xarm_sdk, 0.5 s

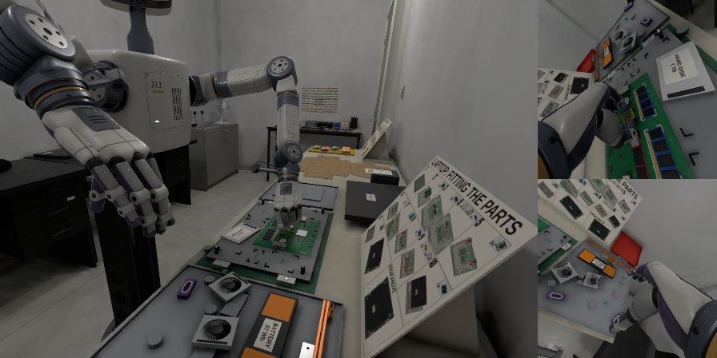R 413 -428 230, 0 0 -100, 100 0 0, 96, tips 15 -12 123, 21 106 124, 4 106 125, -13 107 122, -28 104 102. L 516 -15 16, 14 1 -99, -18 98 -2, 8, tips 18 -30 107, 18 -63 108, 6 -44 65, -10 -41 58, -21 -41 53. Base. Camera 693 -665 380, -32 90 -30, 94 34 3
right.set_servo_cartesian([413.5, -428.4, 230.0, -179.9, 0.0, 90.0])
right.set_gripper_position(850)
right.move_thumb(14.9, -11.9, 123.1)
right.move_index(21.1, 105.6, 124.2)
right.move_middle(3.9, 106.2, 125.3)
right.move_ring(-12.6, 106.7, 121.6)
right.move_little(-28.1, 104.4, 102.2)
left.set_servo_cartesian([516.4, -14.9, 15.8, -179.1, 7.8, -169.8])
left.set_gripper_position(75)
left.move_thumb(17.8, -30.0, 106.7)
left.move_index(17.7, -62.6, 108.0)
left.move_middle(6.5, -44.3, 64.8)
left.move_ring(-10.2, -41.3, 58.1)
left.move_little(-21.5, -40.8, 52.7)
base.move(0.0, 0.0, 0.0)

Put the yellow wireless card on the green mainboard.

right.set_servo_cartesian([413.5, -427.9, 230.0, -179.9, 0.0, 90.0])
left.set_servo_cartesian([523.7, -20.1, 4.8, -178.9, 7.8, -178.1])
left.set_gripper_position(44)
left.move_thumb(17.8, -31.0, 105.7)
left.move_index(18.9, -58.4, 106.2)
left.move_ring(-10.5, -41.5, 57.8)
left.move_little(-20.7, -40.5, 53.0)
base.move(0.0, 0.1, 0.0)
